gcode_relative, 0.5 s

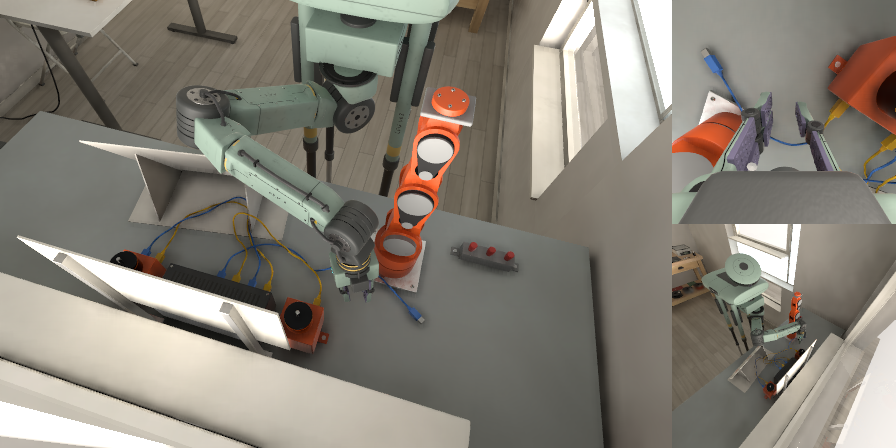R 645 138 101, 5 12 -99, 49 -87 -8, 30. Base. Camera 934 152 860, -50 -11 -86, -27 96 3

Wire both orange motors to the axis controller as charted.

G91 G1 X-3.5 Y29.7 Z-2.9 A2.9 B-1.5 C10.1 S29.9
